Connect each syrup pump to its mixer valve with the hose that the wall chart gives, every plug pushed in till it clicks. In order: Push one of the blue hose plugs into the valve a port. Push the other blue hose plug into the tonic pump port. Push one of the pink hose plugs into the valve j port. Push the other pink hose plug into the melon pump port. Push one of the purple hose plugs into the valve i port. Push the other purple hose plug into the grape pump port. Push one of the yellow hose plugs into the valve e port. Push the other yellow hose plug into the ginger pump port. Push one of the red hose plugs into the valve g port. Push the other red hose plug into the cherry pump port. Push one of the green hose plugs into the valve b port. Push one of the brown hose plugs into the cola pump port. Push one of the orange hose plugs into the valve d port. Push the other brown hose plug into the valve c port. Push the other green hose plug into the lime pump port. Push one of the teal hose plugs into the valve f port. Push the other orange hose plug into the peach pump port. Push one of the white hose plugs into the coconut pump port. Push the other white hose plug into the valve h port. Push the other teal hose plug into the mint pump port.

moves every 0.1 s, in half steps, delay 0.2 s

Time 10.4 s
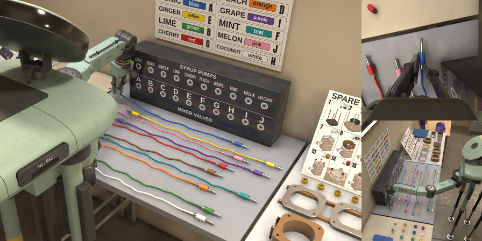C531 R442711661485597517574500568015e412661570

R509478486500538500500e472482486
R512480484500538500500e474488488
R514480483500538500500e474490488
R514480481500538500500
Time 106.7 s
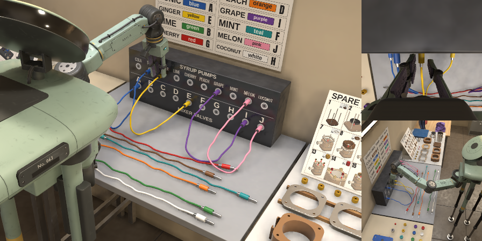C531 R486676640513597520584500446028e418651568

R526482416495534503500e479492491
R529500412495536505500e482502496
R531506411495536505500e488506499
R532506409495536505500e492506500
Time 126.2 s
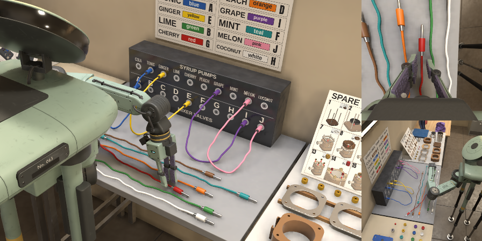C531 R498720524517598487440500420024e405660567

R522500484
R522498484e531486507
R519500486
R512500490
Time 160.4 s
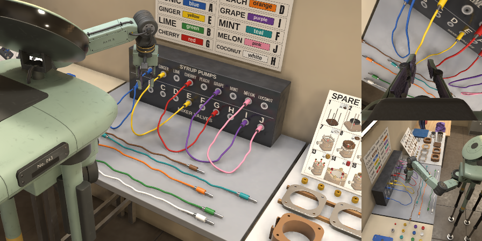C531 R471675604499597524600500507028e392640553

R424536463496470501500e441508459
R428538466498470500500e444510457
R429538466498470500500
R429536466498470502500
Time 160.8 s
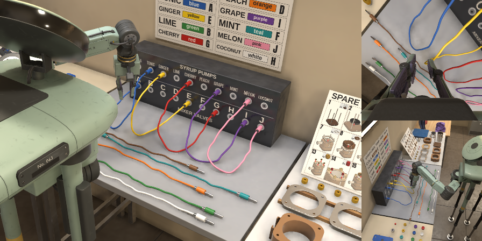C531 R454682596493597522595499531028e378642544

R428538466498470502500
R428538464498470500500e450512446
R430536465498470500500
R430536465498470500500
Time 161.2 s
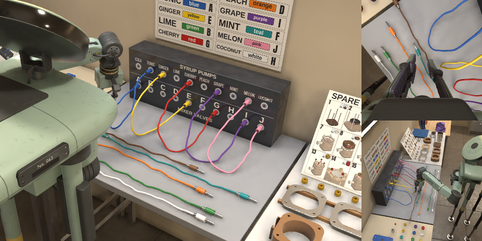C531 R438691588489598519586500551028e367645533

R432538465500470500500
R430538465500470502500
R430538465498470502500e466512438
R433536467498472500500e471512436
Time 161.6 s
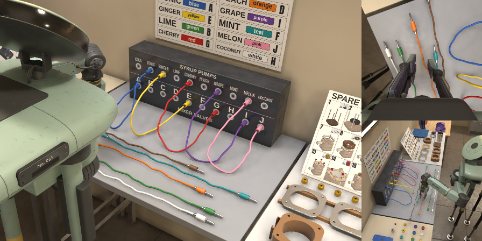C531 R422699581485597516572500570028e357649520

R435532468500474500500
R450524475500478500500
R467516483498486500500
R483508492498494502500
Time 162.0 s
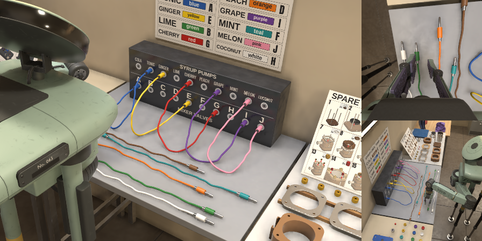C531 R409706574483598513557499582028e351653507

R495502497500498502500
R500500500
hold
hold
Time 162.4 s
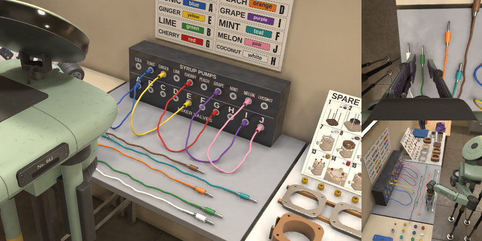C531 R407707573482598512554500584028e351653506

hold
R511520496
R520538492
R516544493
R507540497e497512505
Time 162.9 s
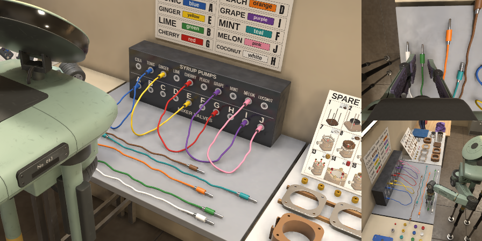C531 R409711572482598512554500584028e351655507

R502534498e496510501
R502528498500502498500e498514502
R500522498e498512500
R500514500500500500500
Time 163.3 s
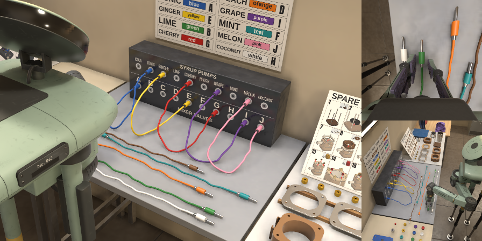C531 R410719571482598512555500584028e350658508

R500508500
hold
R500502500500500500472
hold
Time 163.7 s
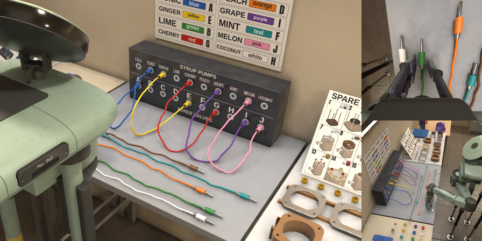C531 R410721571482598512555500584028e350658509

hold
hold
hold
hold
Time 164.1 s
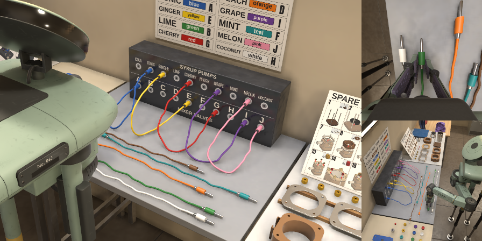C531 R410721571482598511555500584016e350658509

hold
hold
R500474502500504500500
R501448504500510500500
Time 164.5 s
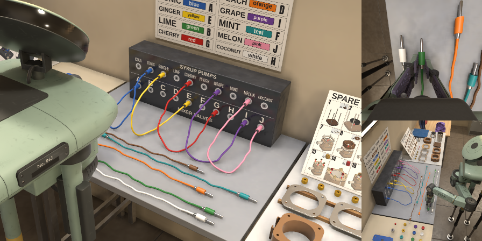C531 R410721571482598512555500584015e350658509

R507436514500520500500
R515438528500530500500
R524446542500536500500e516482532
R533452556502538500500e521482545
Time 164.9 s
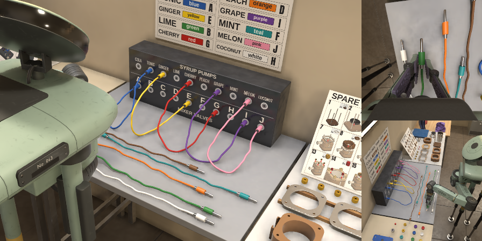C531 R412708575484598514566500575015e351655509

R536454563502536500500
R536456563502536500500
R536456563502536500500
R537456565502536500500e532488552
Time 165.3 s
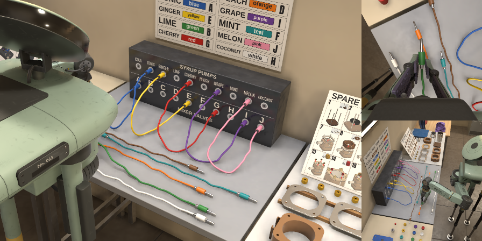C531 R419698588489598518585500553015e356652521

R537456565502536500500e534488550
R536458563502536500500e535490548
R536456561502536500500
R538456561502538500500
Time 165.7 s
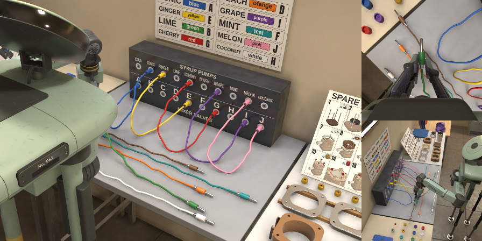C531 R427688602494598521596500528015e364650532

R538458563502536500500
R536460563502536500500e544490544
R536464563502536498500e545490540
R537470565504536499500e548496543
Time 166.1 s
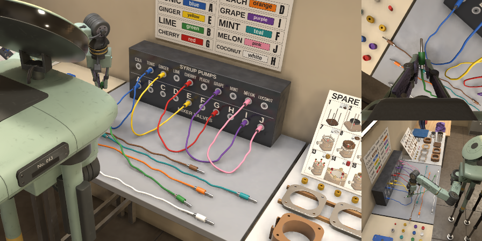C531 R436678616500598522600500499015e374648543

R539478568504536501500e553500546
R540486572502536500500e558502545
R542494572502536498500e562506546
R540500572502534498500e563510542
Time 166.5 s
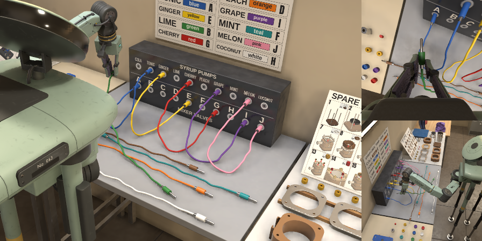C531 R444673631507597521596499472015e386648554

R537516565500532492500e555520538
R532534552495526485500
R522550529491514478500
R515558507485504472500
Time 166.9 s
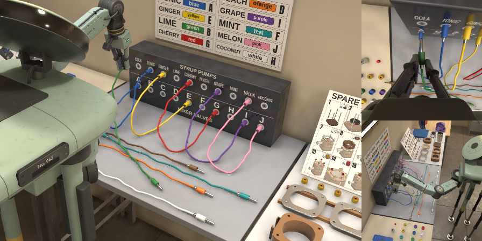C531 R453676644518597516586493450015e399652563

R513556495482500468500
R518554494480500467500
R522550494480500469500
R526552491480500469500e497554505
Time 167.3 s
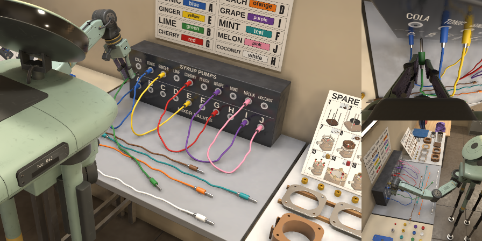C531 R456688645540592504580467450015e397665565

R531554490484500472500e493554503
R533556489488500479500e494552501
R529548490492500488500
R520532492
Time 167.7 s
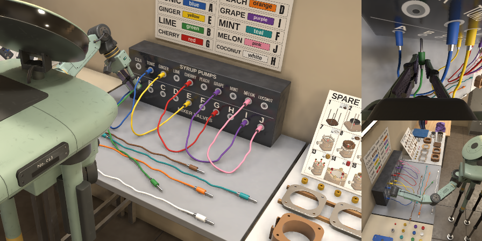C531 R463700643558581493571446456015e397677566

R511514496
hold
hold
hold
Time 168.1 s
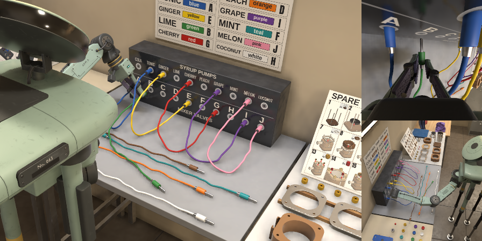C531 R466705642559580492570444457015e396680566

hold
R502500502
R503502505
R507504508
R506502509
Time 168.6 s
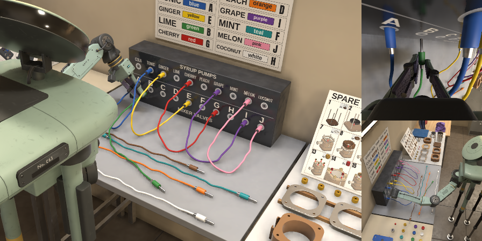C531 R466705642559580492570444457015e397680567

R506500509
R506500509
R506500509
R506502509
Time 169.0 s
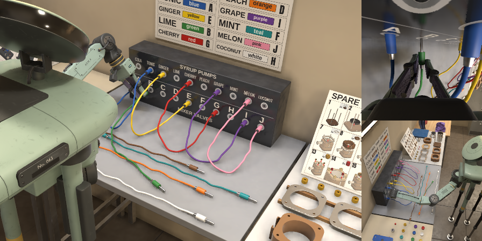C531 R468705644559580492570444456015e400680568

R506502509
R506500509
R506500509
R508500512
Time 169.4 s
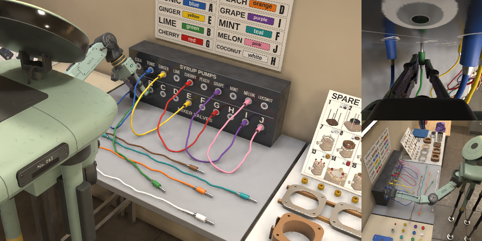C531 R469705646559580491570444457015e403679569

R509502514
R511502517
R511502517
R511502517
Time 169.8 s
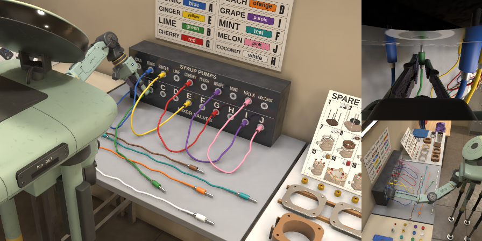C531 R470705647559581490570444457015e406678570

R514504519
R514504519
R514504519
R513504517
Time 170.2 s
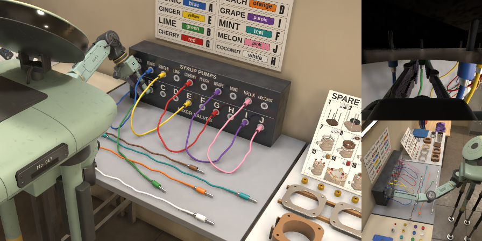C531 R471705649558581490570444457015e410677571

R512504513
hold
hold
R505504503
R502504498502498498515
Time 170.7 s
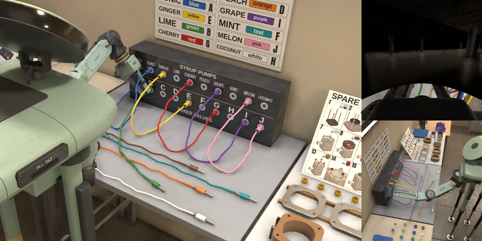C531 R471705650558581490570444457015e412676572

R501504496502498498513
hold
hold
R498496502
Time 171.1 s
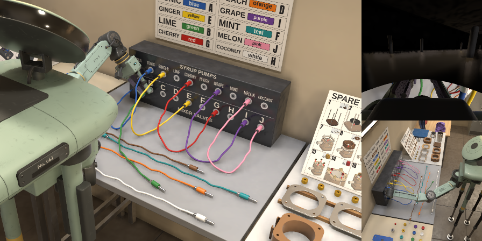C531 R472706650559581492571444457026e409678571

R486478507502500500500
R473456511503500505500
R467442511509500516500e507444495
R469442510515500526500
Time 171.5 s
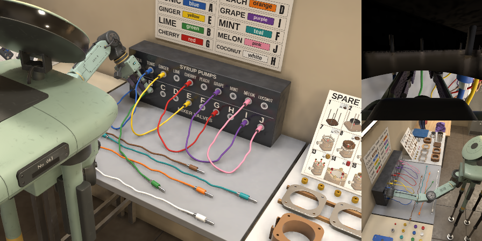C531 R469702651558581493571445456028e410674571

R471442510520500531500
R474448509520500533500
R476446507520500533500
R480444506518500532500
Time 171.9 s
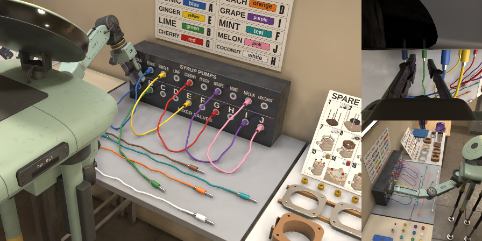C531 R462690653542591503580465451028e410662570

R482442500518496530500
R477444493516490528500e490450481
R459460483510480521500e468460477
R442476475504470511500e451476473
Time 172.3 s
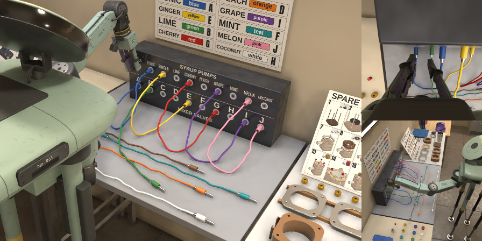C531 R458677654519597517586492450028e411651567

R434492472501464504500
R435498470500464500500
R435500470498464500500
R435502470498464500500
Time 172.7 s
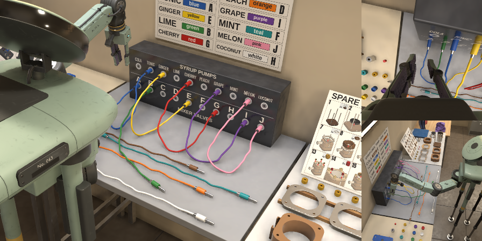C531 R445672648507597523596500471028e398647560

R435502468498464500500e450492467
R435502468498464500500e454488466
R435500470498464500500e460492467
R437504470498464500500e462498469
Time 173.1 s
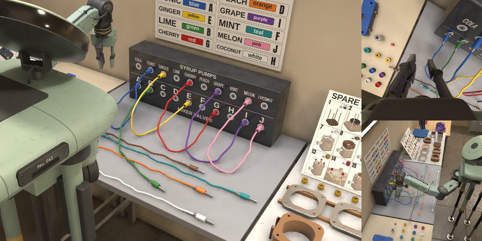C531 R431673641500597524600500499028e386646553

R441516471498464500500e463500472
R446532474498462500500e463506472
R456546478498464500500e468514477
R459556481498464500500e470518479
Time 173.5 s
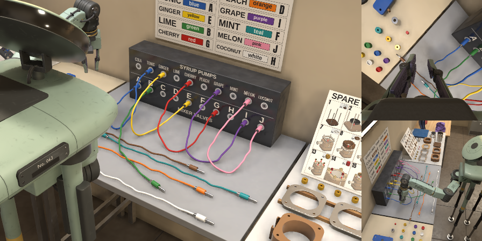C531 R417675635494597523596500527028e378646546

R459560481498464500500
R461558481498464500500
R463558482498464500500
R465558482500464500500
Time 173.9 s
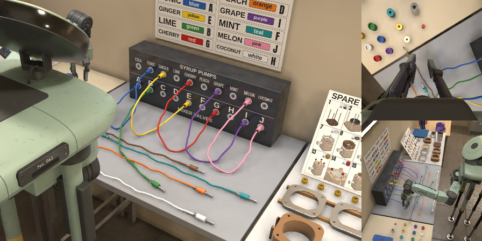C531 R408687630489597519585499552028e371651542

R463558482500464500500e479516483
R465556482498466500500e483514486
R472544486498472500500e486514489
R482532490500480500500
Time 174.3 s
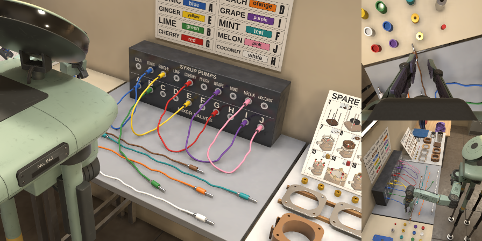C531 R400700626484598515567500574028e366655538

R491518496500490500500
hold
R500500500
hold
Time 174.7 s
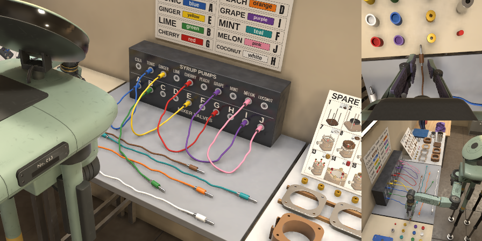C531 R396706625483598513558500582028e365657538

hold
R508520493500496500500
R514540491500492500500
R509544494
R505540497
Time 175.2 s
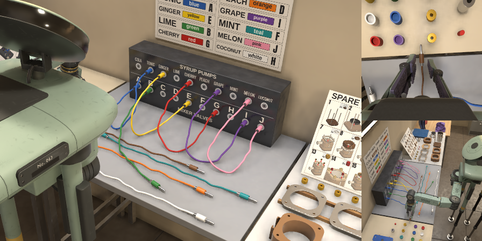C531 R397709624482598512556500583028e364659538

R500534498e498508500
R500530498e498506500
R500522500
R502516500
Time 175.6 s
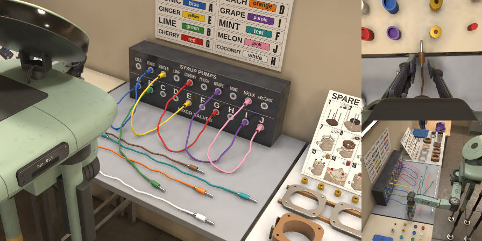C531 R398718623482598512555500584028e364662538

hold
R500502500
R500500502500500500472
hold
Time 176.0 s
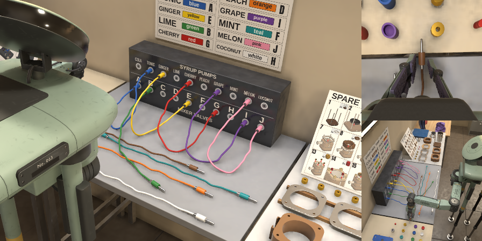C531 R398721623482598512555500584028e363663538

hold
hold
hold
hold
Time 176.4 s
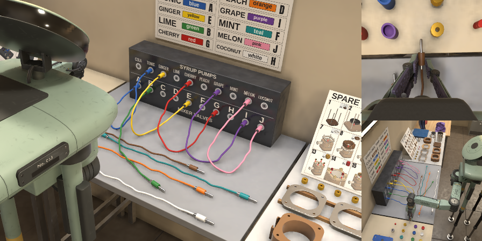C531 R398721623482598512555500584016e364663538

hold
hold
R498476500500504500500
R500448500500510500500
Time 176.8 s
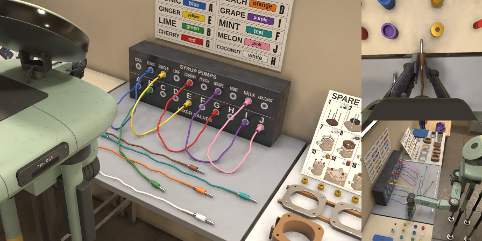C531 R398721623482598512555500584015e364663538

R506432501500520500500
R513432505500532500500e507470497
R520434510500536502500e512468503
R526438514500536500500e516474510
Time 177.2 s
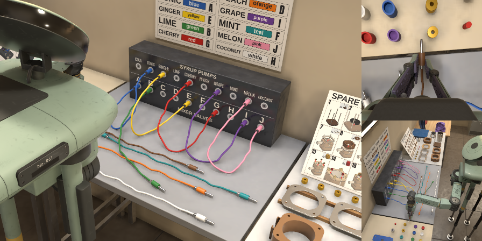C531 R399709623484598514564500576015e364658537

R531438517500536500500e518478512
R534438515500536500500e519478514
R534438515500536500500e521478515
R534440515500536500500e522478513
